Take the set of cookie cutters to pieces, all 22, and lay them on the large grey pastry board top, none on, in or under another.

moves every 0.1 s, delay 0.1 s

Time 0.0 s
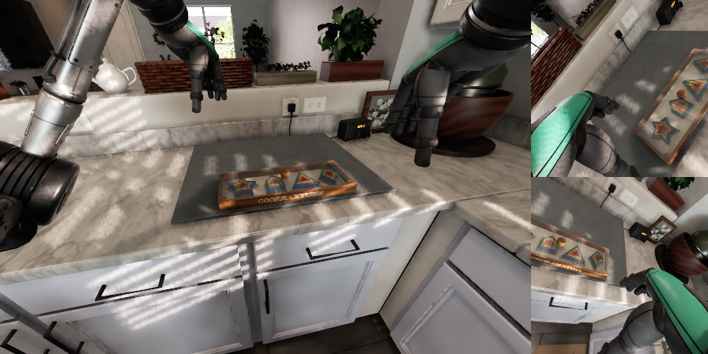C532 R549530319500600499521501598096t515488623i521606624m504606625r487607622l472604602e605532264 L470521358500600500478500402096t515512623i521394624m504394625r487393622l472396602e417535304 E512525

hold
E490503
E465510
E436519
E416525
E418525
E441518
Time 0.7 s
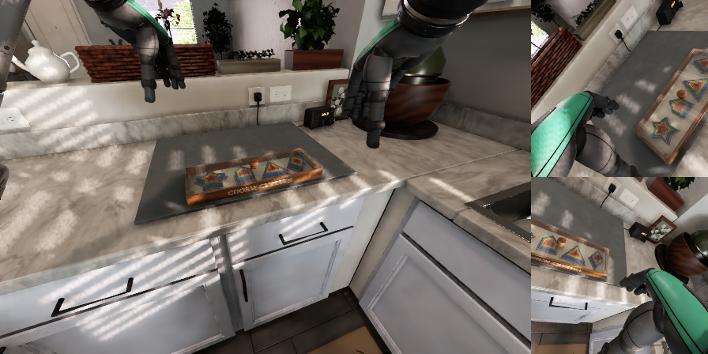C537 R526528328500600499497501600096t515488623i521606624m504606625r487607622l472604602e593530289 L440519348501600500502500400096t515512623i521394624m504394625r487393622l472396602e401534282 E498529

hold
hold
hold
hold
hold
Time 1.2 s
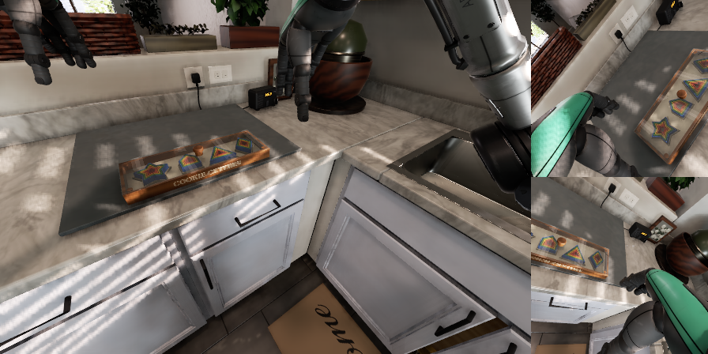C539 R510527332500600499482501598096t515488623i521606624m504606625r487607622l472604602e582530303 L422518338501600500518500402096t515512623i521394624m504394625r487393622l472396602e393533267 E489531

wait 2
B502499503
B507497508
B513494514
B519492521
B524490527
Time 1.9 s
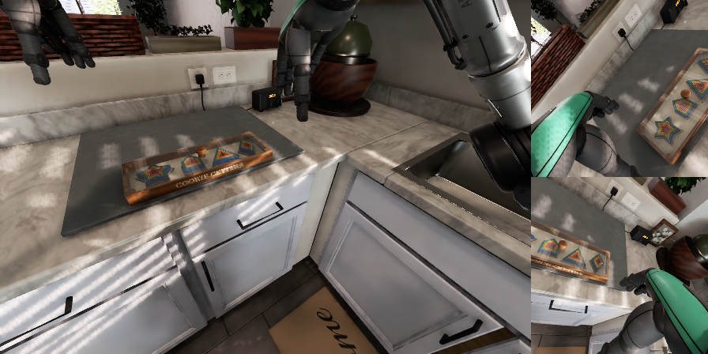C539 R510527332500600499482501598096t515488623i521606624m504606625r487607622l472604602e582530303 L422518338501600500518500402096t515512623i521394624m504394625r487393622l472396602e393533267 E489531

B529488532
B532487536
B536483539
B539480542
B541480544
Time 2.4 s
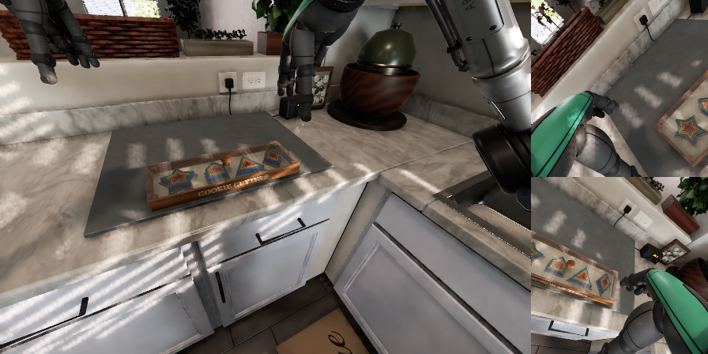C538 R512526334502600500481500598096t515488623i521606624m504606625r487607622l472604602e591531305 L424518340502600501518501402096t515512623i521394624m504394625r487393622l472396602e402533273 E489531

B542482546
B542484546
R500503505 B541486546
B538488544
B535489541
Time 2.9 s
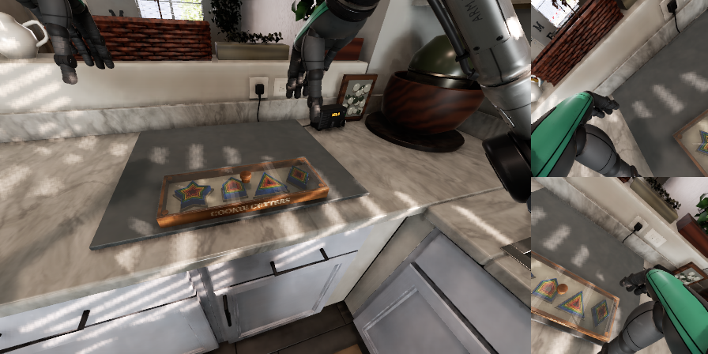C539 R516528336500600499482501598096t515488623i521606624m504606625r487607622l472604602e594533302 L428519342500600500518500402096t515512623i521394624m504394625r487393622l472396602e404532275 E489532

L501500501 B532489537
B528489532
B523490526
B518492520
B513495514
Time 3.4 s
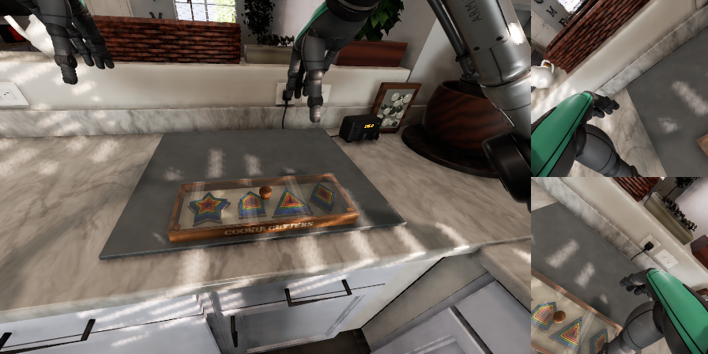C539 R516528336500600499482501598096t515488623i521606624m504606625r487607622l472604602e593533305 L428519342500600500518500402096t515512623i521394624m504394625r487393622l472396602e404532275 E489532

B507497508
hold
hold
hold
hold
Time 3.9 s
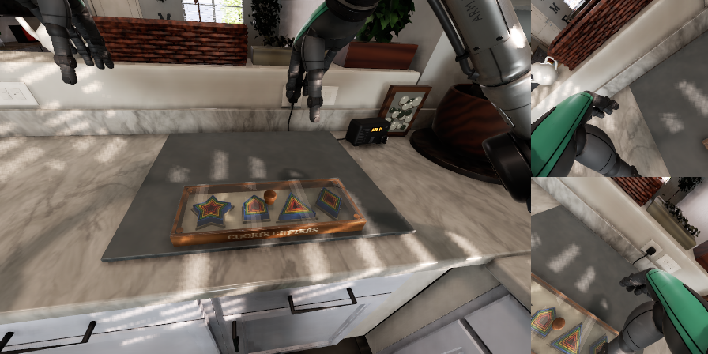C538 R516528336500600500482500598096t515488623i521606624m504606625r487607622l472604602e593533306 L428519342500600500518500402096t515512623i521394624m504394625r487393622l472396602e404532276 E489531

hold
R502503502500500500500 L501502503500500500500
R503509502e486490507 L502508503e487517491
R502518503e488495508 L502517504499500500500e488530496
R501527505499500500500e487503511 L501527505e485536496
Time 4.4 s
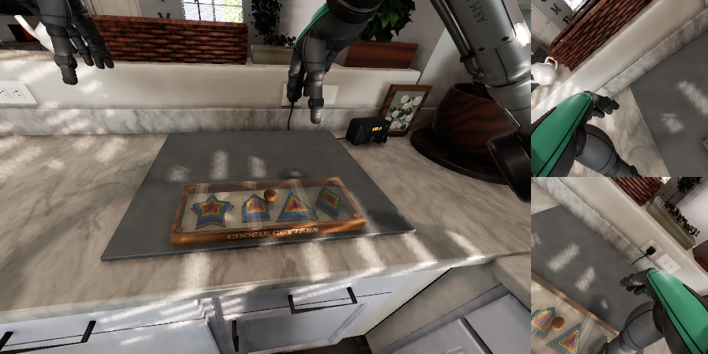C539 R517528336501600500482500598096t515488623i521606624m504606625r487607622l472604602e595532305 L428519341500600500518500402096t515512623i521394624m504394625r487393622l472396602e405535277 E489531

R500529506e486507513 L500528506e479532491
R500525503e484507513 L500524504e476526488
R501519500e482505514 L501517501e477522489
R502508498 L501506499501500500500
L502500500
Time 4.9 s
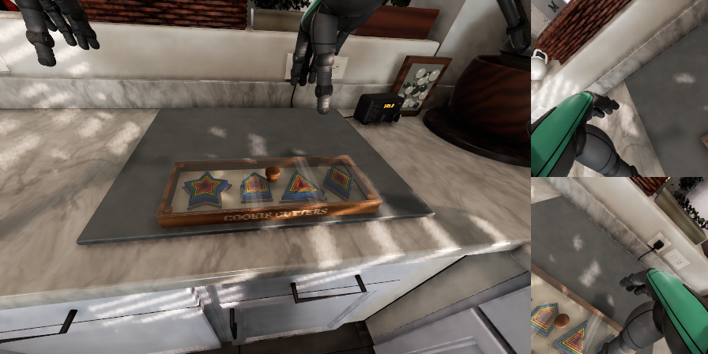C542 R518525329501600500482501598096t515488623i521606624m504606625r487607622l472604602e598526300 L429516335500600500518500402096t515512623i521394624m504394625r487393622l472396602e403531272 E489531

hold
L501502502
R501503503
hold
hold
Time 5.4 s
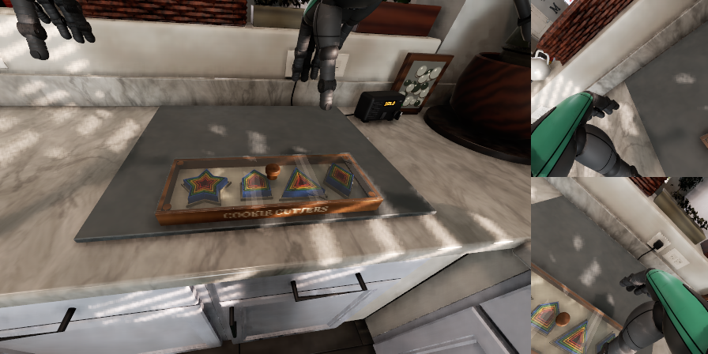C542 R518525329501600500482500598096t515488623i521606624m504606625r487607622l472604602e598526300 L429516335499600501518501402096t515512623i521394624m504394625r487393622l472396602e403531272 E489531

Li501500500r500513502l500503502
Li502500500m501500500r501546492l502524507
Lm502500500r502561468l506556494
Li502500500r502550450l507561465
Lr501521456l504539454
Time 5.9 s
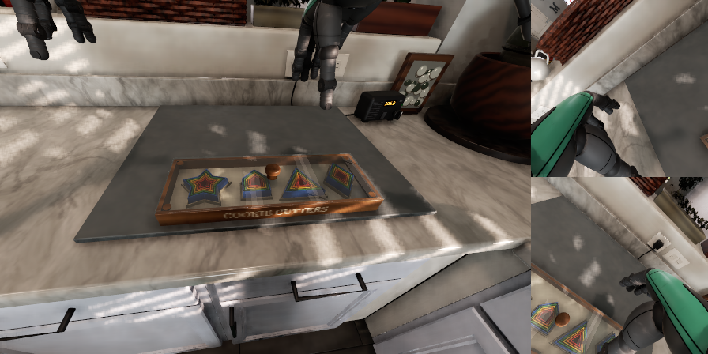C542 R518525329501600500482500598096t515488623i521606624m504606625r487607622l472604602e598526300 L429516335499600501518501402096t515512623i523395624m506394625r489456592l477451597e403531272 E489531

Lr501505475l502510464
Ll500500488
Lr501500496l501500497
Ll501500498
Ri501500500r500487501l500497502
Ri502500500m501500500r500460494l502476507
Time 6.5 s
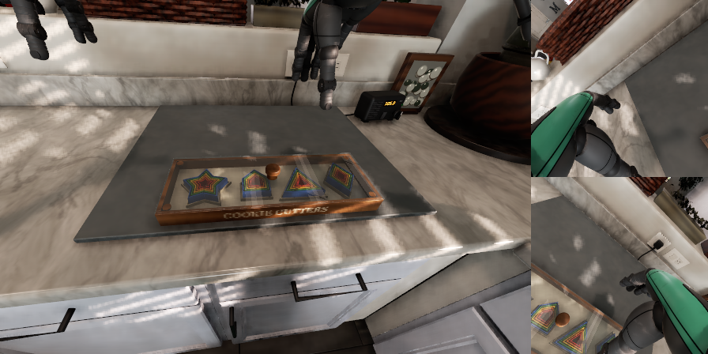C542 R518525329501600500482500598096t515488623i521606624m504606625r487606622l472604602e598526300 L429516335499600501518501402096t515512623i524395624m506394625r490460566l479462561e403531272 E489531

Rm502500500r502439468l506444494
Ri502500500r503449451l507439465 Ll500499499
Rr502475452l504461454
Rr501495473l502490464
Rl500500488
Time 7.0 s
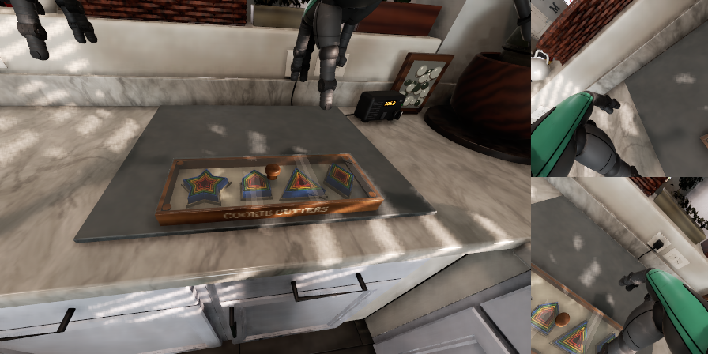C542 R518525329501600500482500598096t515488623i524605624m506606625r490540571l478537569e598526300 L429516335499600501518501402096t515512623i524395624m506394625r490460566l479461560e403531272 E489531

Rt500501500i500497501m500499500l501501495 Lt500499500i500503501m500501500
R499507501500500501500t500506501i500490501m500493500e484487507 L501508502t500494501i500510501m500507500e480507481
R497514500t500511501i500486501m500488500e487485505 L502517499499501499500t500489501i500514501m500512500e474510475
R493524499500501501500t500515501i500488500m500488500e489484504 L502531496t500487501i500511500m500512500e465513463
R489532498500502501500t500513500i500490500m500488500e488483504 L503542493499502499500t500494500i500503500m500505500e459514452
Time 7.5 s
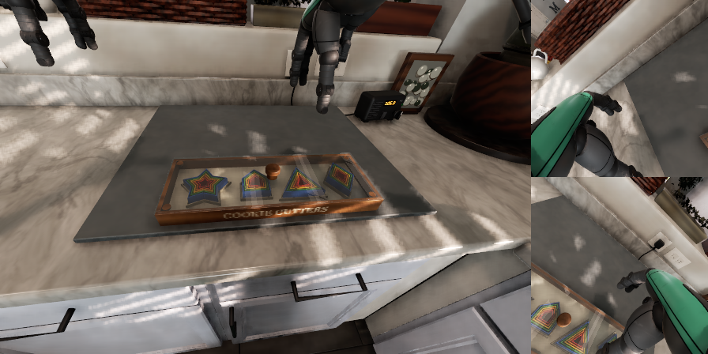C542 R517527328500600500482500598089t515494624i524595626m506600625r490540566l479539560e599525299 L429518334500600500517500402089t515506624i524405626m506400625r490460566l479461560e401532270 E489531

R486538497500502501500t500512500i500489500m500488500e485483506 L503550491499503499500t500495500i500501500m500505500e460518448
R486540496500502501500t500513500i500489500m500488500e480489510 L504552490499503499500t500495500i500503500r500500499e466523450
R487538497499502500500t500513500i500489500m500488500 L504550491t500498500i500499500m500501500r499500500
R488534498499502500500i500495500m501493500 L503545493500502500500i500500499m500501500
R491528499t500503500i500496500m501495500 L503537495499502500500i500499500
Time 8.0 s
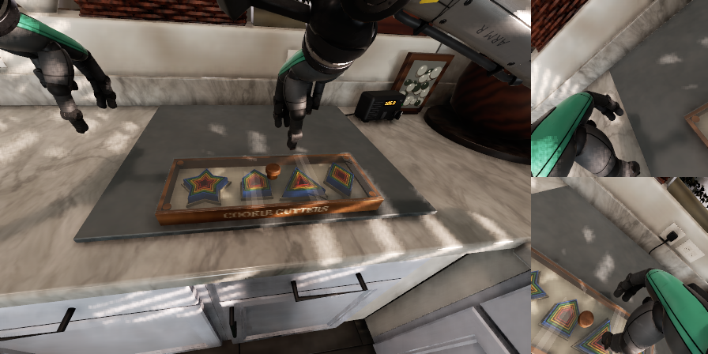C542 R510546326500600500487500599047t515516624i524577626m506579625r490540566l479539560e600526299 L431544328500600500514500401072t515496624i524409626m506409625r490460566l479461560e389542255 E489531

R494520499500501501500t500498500i500499500m500499500 L502526497
R497512500t500503499i500495499m500497499r500500499l500500499 L502515499
Rt500502500i500499500m500498500r500501500 Lr501500500
R501503502t500506499i500496499m500497499r500500499
Rt500499500i500501500m500500501r500500501
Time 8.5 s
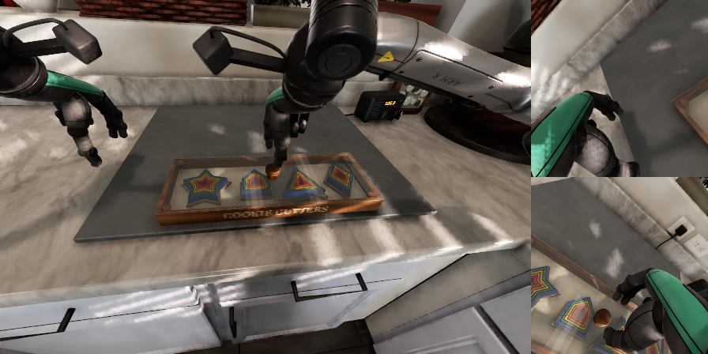C542 R507553324500600500488500599039t515520624i524573625m506574625r490541566l479539559e599528300 L431553326500600500512500401073t515497624i524409626m506409625r490460566l479461560e387545252 E489531

Rt500499500i500501500
hold
R501502503 L500502504
R501503504 L501503505
R501503505 L501503506
hold
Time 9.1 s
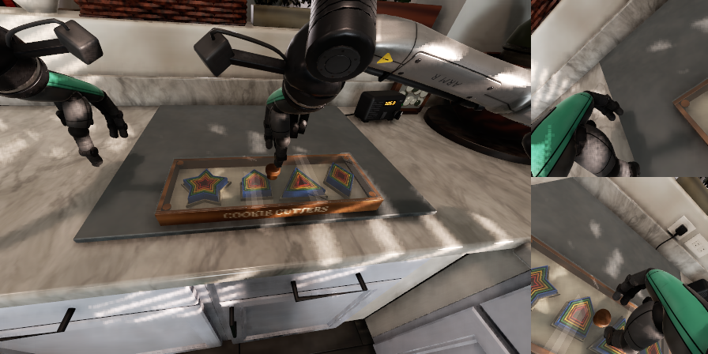C542 R507553325500600500488500599040t515519624i524574625m506575626r490540566l479539559e599528300 L431553326500600499512499401073t515497624i524409626m506409625r491460566l479461560e387545252 E489531

hold
hold
R500515501
R500528500 L501502503501500499500
R500529501499500500500 L501502503
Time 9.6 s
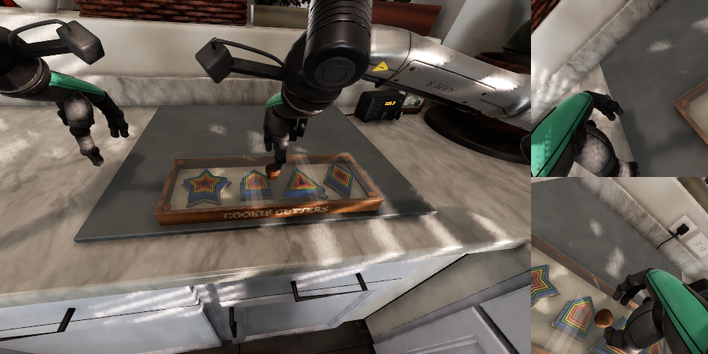C542 R507557325500600500488500599040t515519624i524574625m506575626r490540566l479539559e599528300 L431553326500600500512500401073t515497624i524409626m506409625r491460566l479461560e387545252 E489531

R500519502t500502500i500498500m500496499
R500510502t500508500i500492500m500491499
R501506502t500511500i500488500m500487499
Rt500510500i500488500m500489500
R501502502i500495500m500496500
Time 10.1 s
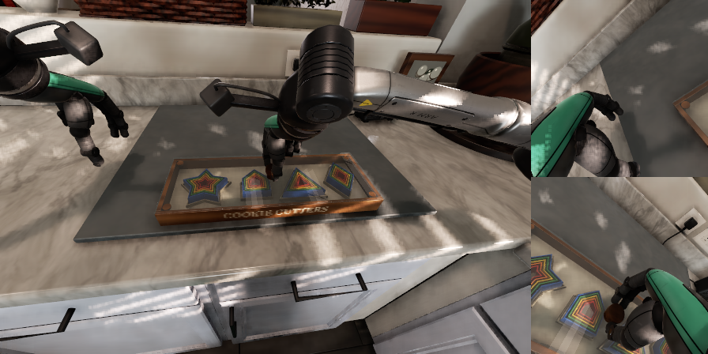C542 R507563325500600500488500599024t515526624i524565626m507565625r490540566l479539559e600532300 L431553326500600501512500401073t515497624i524409626m506409625r491460566l479461560e387545252 E489531

Rt500503499i499498499m500500499r500500499
R501502502t501511497i498495498m499496498r500500497l500501498
R501500502t502518494i498491497m499492496l501500497
R501497502r500500497l501501497
R501492502t502519494i499488496m500490496r500500497l501501497
R501487502r500500497
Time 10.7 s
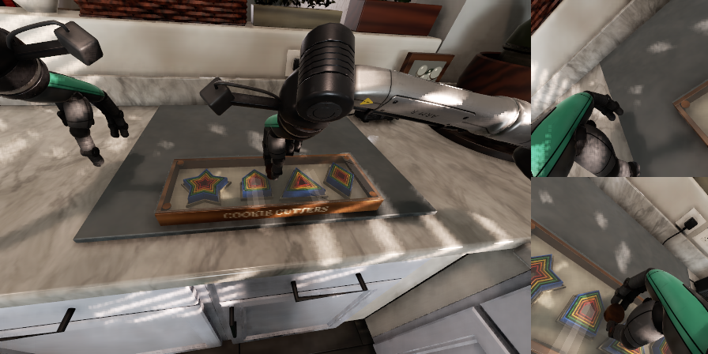C542 R507562325500600500488500599022t515528624i524565626m506564625r490540563l479540556e600531300 L431553326500600500512500401073t515497624i524409626m506409625r491460566l479461560e387545251 E489531

R501483502r500500497l500500498
R501482503i498489497r500500497l500500498
R501487512
R501494523r500501497l500501498
R501498538
